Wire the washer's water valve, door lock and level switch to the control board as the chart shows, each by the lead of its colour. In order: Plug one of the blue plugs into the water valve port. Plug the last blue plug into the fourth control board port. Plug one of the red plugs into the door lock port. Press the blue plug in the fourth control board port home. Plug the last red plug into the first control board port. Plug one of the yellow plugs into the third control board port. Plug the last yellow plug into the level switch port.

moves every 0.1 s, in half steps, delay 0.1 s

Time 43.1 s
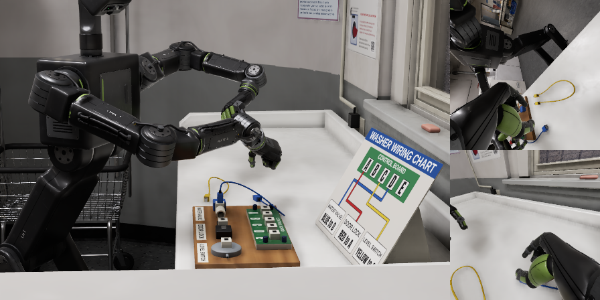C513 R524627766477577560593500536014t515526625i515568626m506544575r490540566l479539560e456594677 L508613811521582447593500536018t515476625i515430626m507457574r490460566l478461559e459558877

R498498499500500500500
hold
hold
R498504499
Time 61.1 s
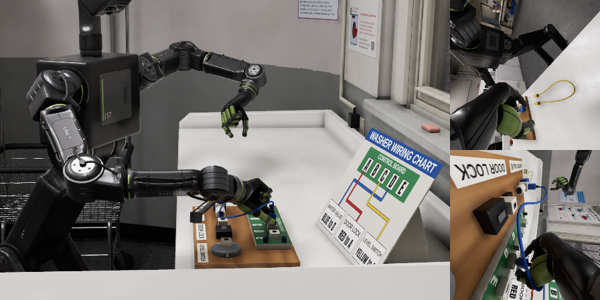C513 R527638673578562509496490599017t515525624i515569625m506544571r490540566l479539559e418606642 L508613811521582447593500536018t515476625i515430626m507457574r490460566l478461559e459558877

R498498499500500502500m500500502
R498496500500500506500
R500494500497500513500
R502494500495498522500m500500501
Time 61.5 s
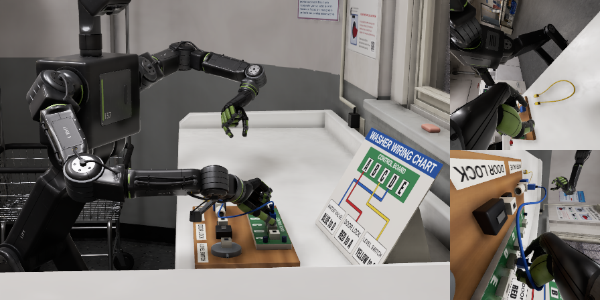C513 R527638673577563509497490599016t515525624i515569625m506544573r490540566l479539560e419605642 L508613811521582447593500536018t515476625i515430626m507457574r490460566l478461559e459558877

R502494501494498526500
R502494500494498526500
R500494500496498526500
R500494500496498526500e540466511
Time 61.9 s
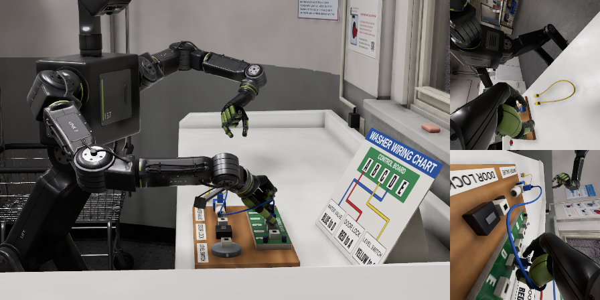C513 R528638673565576507497493600016t515525624i515569625m506544574r490540566l479539560e426599642 L508613811521582447593500536018t515476625i515430626m507457574r490460566l478461559e459558877

R502494501496496526500
R504494499494496524500
R502494500494498524500
R502492500496498526500
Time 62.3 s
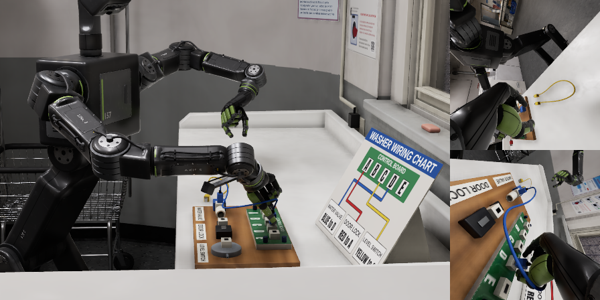C513 R528638673549587506495496600016t515525624i515569625m506544574r490540566l479539560e434593646 L508613811521582447593500536018t515476625i515430626m507457574r490460566l478461559e459558877

R502494500496498526500
R502494501494498526500
R502496500495498522500
R502496500496498516500
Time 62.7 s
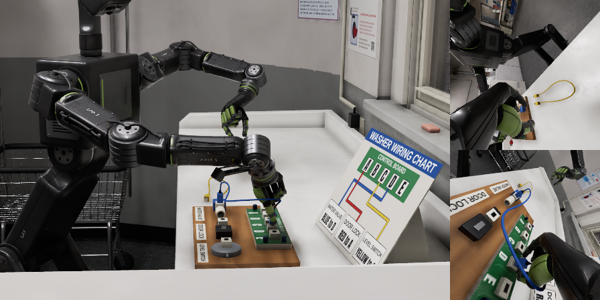C513 R528637673531595503494499600016t515525624i515568625m506544574r490540566l479539560e444587653 L508613811521582447593500536018t515476625i515430626m507457574r490460566l478461559e459558877

hold
R498498499499500502500
hold
hold
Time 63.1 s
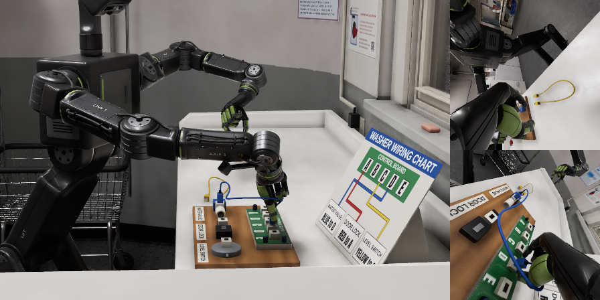C513 R528637673525597502494500600016t515525624i515568625m506544574r490540566l479539560e449584657 L508613811521582447593500536018t515476625i515430626m507457574r490460566l478461559e459558877

hold
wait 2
R496498501
hold
hold
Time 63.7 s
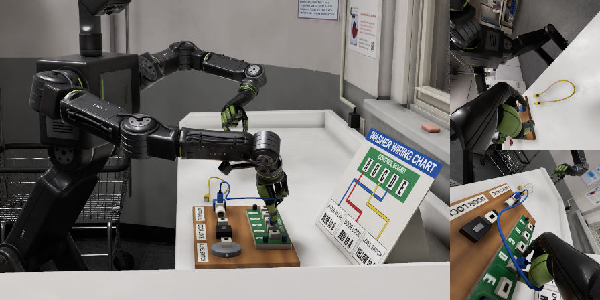C513 R528637673525597501494500600016t515525624i515568625m506544574r490540566l479539560e449584657 L508613811521582447593500536018t515476625i515430626m507457574r490460566l478461559e459558877

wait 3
Rt500504500i500495500
hold
R496498501t500504500i500495500
Rt500504500i500495500
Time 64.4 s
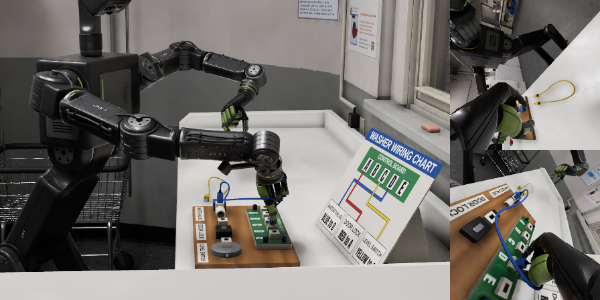C513 R528637673524597501494500600010t515529624i515564625m506544574r490540566l479539560e448584657 L508613811521582447593500536018t515476625i515430626m507457574r490460566l478461559e459558877

Ri501495500
Rt500499500i501495500
Rt500501500i500498500
Rt501516496i502485495m500500498r500500498l500500499
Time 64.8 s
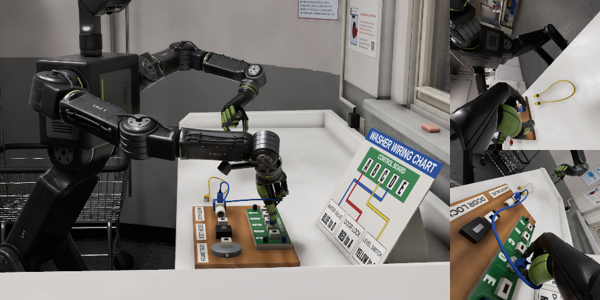C513 R528637673525597501494500600008t515529624i516560626m506544574r490540566l479539560e448584657 L508613811521582447593500536018t515476625i515430626m507457574r490460566l478461559e459558877

R498500499t503530488i505472486m500500497r500500497l500500497
Rt505539481i508463479m500500497r500500497l501500497
Rm500500497r500500497
Rm500500497r500500497l501501498
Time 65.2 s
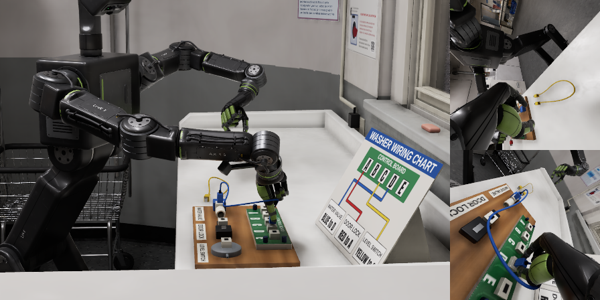C513 R528637673524597501494500600004t515532624i516558625m506544572r490540563l479539557e448584657 L508613811521582447593500536018t515476625i515430626m507457574r490460566l478461559e459558877

Rt505538481m500500497r500500497l500500498
Ri508463479m500500497r500500497l500500498
Rt505538481m500500497r500501497l500500498
hold
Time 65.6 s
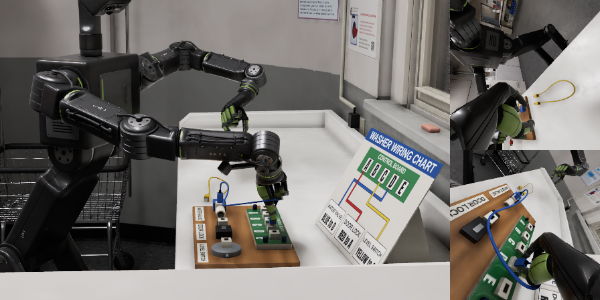C513 R528637673524597501494500600004t515533624i516559625m506545568r490540560l479540554e448584657 L508613811521582447593500536018t515476625i515430626m507457574r490460566l478461559e459558877

R496498501501500498500m500500497r500501498l500501498
R494498501501500496500
R494498500500500494500
R494498500500500492500m500500497r500501499l500501499
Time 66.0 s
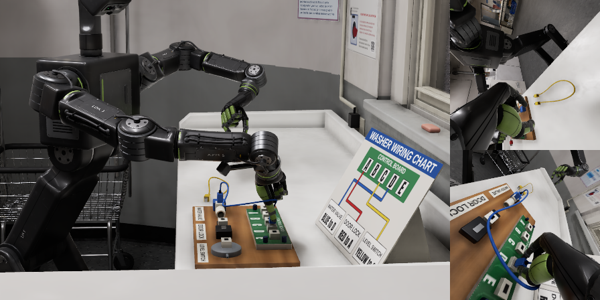C513 R528637673526596502494500600004t515533624i516559625m506545565r490541557l479541552e447585656 L508613811521582447593500536018t515476625i515430626m507457574r490460566l478461559e459558877

R492500500500500492500
R494500500500500494500
Rr499501499
R498502500501500498500
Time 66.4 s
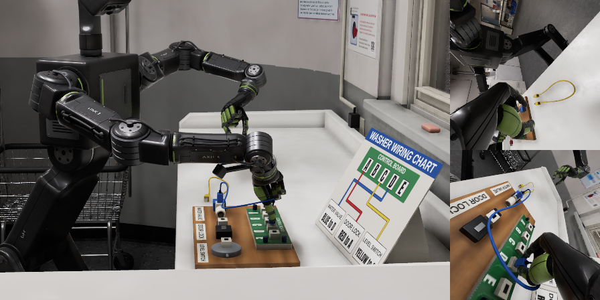C513 R528637673531595501494501600004t514533624i516559625m507545563r490542556l478542551e444587652 L508613811521582447593500536018t515476625i515430626m507457574r490460566l478461559e459558877

R498504500
R498506500
R498508499
R498510499
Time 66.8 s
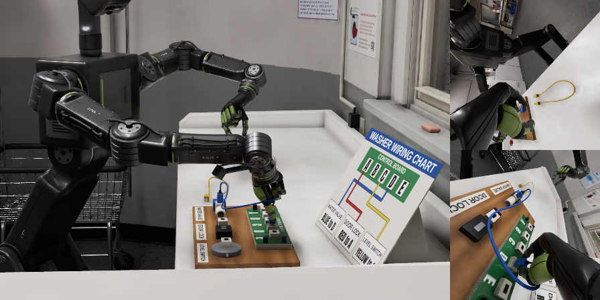C513 R528637673532595502494500600004t514533624i516559625m507545563r490543556l478542551e444587652 L508613811521582447593500536018t515476625i515430626m507457574r490460566l478461559e459558877

R498512500
R496512501
hold
hold
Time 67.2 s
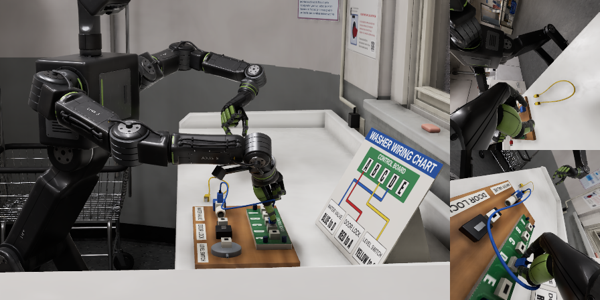C513 R528638673532595502494500600004t514533624i516559625m507545563r490543556l478542551e444587652 L508613811521582447593500536018t515476625i515430626m507457574r490460566l478461559e459558877

hold
R498512499504500501500
R497512497507500502500
R497512497507498502500
R499512496509498502500
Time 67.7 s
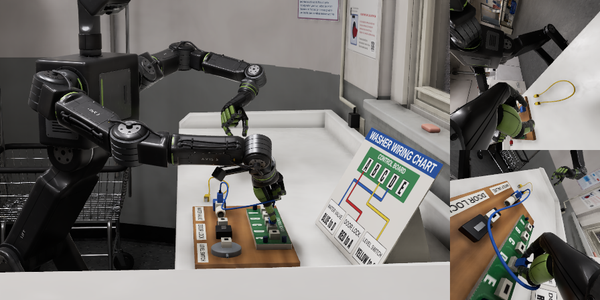C513 R528638673532595504494498600004t514533624i516559625m507545563r490543556l478542551e444588653 L508613811521582447593500536018t515476625i515430626m507457574r490460566l478461559e459558877

R500512498509500502500
R500512498506500500500
R500514498504500501500
R500516498
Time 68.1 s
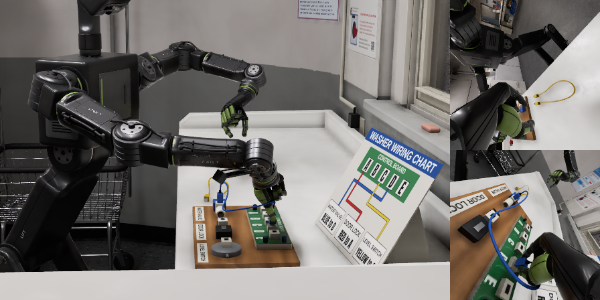C513 R528638673532594509494492600003t514533624i516559626m507545563r490543556l478542551e445588654 L508613811521582447593500536018t515476625i515430626m507457574r490460566l478461559e459558876

R500518500
hold
R498520499
hold
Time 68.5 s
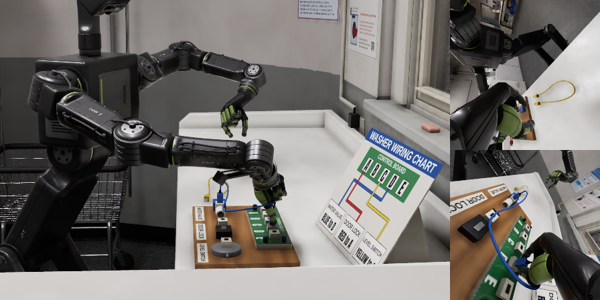C513 R528638673532594510494491599003t514533624i516559626m507545563r490543556l478542551e446588655 L508613811521582447593500536018t515476625i515430626m507457574r490460566l478461559e459558876

R500520500
hold
hold
hold
